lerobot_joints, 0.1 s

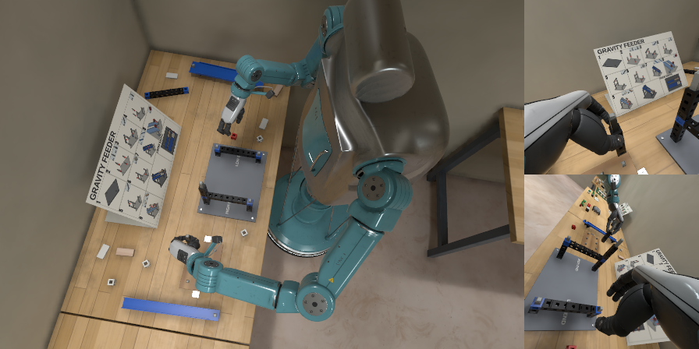R joints 3 14 -10 131 30 -92 -18, 359 -145 199, 0 0 -100, 72 70 0, 41, tips 15 18 124, 21 75 125, 4 75 125. L joints 44 46 -54 77 89 -41 2, 533 223 160, -14 -48 -87, -96 28 0, 7, tips 15 -32 124, 15 -62 125, 7 -45 64. Torso joints 404. Base. Camera 382 450 1282, -9 -35 -93, -99 12 5
{"right_j1.pos": 2.8, "right_j2.pos": 13.7, "right_j3.pos": -10.4, "right_j4.pos": 131.2, "right_j5.pos": 30.3, "right_j6.pos": -91.7, "right_j7.pos": -18.4, "right_grip.pos": 43, "right_thumb_x.pos": 14.5, "right_thumb_y.pos": 18.5, "right_thumb_z.pos": 124.2, "right_index_x.pos": 20.6, "right_index_y.pos": 74.8, "right_index_z.pos": 125.2, "right_middle_x.pos": 3.9, "right_middle_y.pos": 74.8, "right_middle_z.pos": 124.9, "left_j1.pos": 44.3, "left_j2.pos": 45.9, "left_j3.pos": -53.6, "left_j4.pos": 76.9, "left_j5.pos": 88.9, "left_j6.pos": -41.3, "left_j7.pos": 1.6, "left_grip.pos": 7, "left_thumb_x.pos": 15.1, "left_thumb_y.pos": -31.6, "left_thumb_z.pos": 124.3, "left_index_x.pos": 15.3, "left_index_y.pos": -62.2, "left_index_z.pos": 125.0, "left_middle_x.pos": 6.8, "left_middle_y.pos": -44.8, "left_middle_z.pos": 63.6, "t1.pos": 403.9, "forward.pos": 0.0, "left.pos": 0.0, "turn_left.pos": 0.0}

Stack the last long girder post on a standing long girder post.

{"right_j1.pos": 2.8, "right_j2.pos": 13.7, "right_j3.pos": -10.4, "right_j4.pos": 131.2, "right_j5.pos": 30.2, "right_j6.pos": -91.7, "right_j7.pos": -18.3, "right_grip.pos": 43, "right_thumb_x.pos": 14.6, "right_thumb_y.pos": 18.2, "right_thumb_z.pos": 124.2, "right_index_x.pos": 20.6, "right_index_y.pos": 74.7, "right_index_z.pos": 125.1, "right_middle_x.pos": 4.0, "right_middle_y.pos": 74.0, "right_middle_z.pos": 124.8, "left_j1.pos": 46.1, "left_j2.pos": 48.2, "left_j3.pos": -53.1, "left_j4.pos": 80.8, "left_j5.pos": 88.0, "left_j6.pos": -43.7, "left_j7.pos": 5.5, "left_grip.pos": 0, "left_thumb_x.pos": 15.9, "left_thumb_y.pos": -38.6, "left_thumb_z.pos": 122.6, "left_index_x.pos": 16.2, "left_index_y.pos": -55.5, "left_index_z.pos": 123.1, "left_middle_x.pos": 6.8, "left_middle_y.pos": -44.8, "left_middle_z.pos": 63.5, "t1.pos": 403.9, "forward.pos": 0.2, "left.pos": 0.0, "turn_left.pos": 0.0}
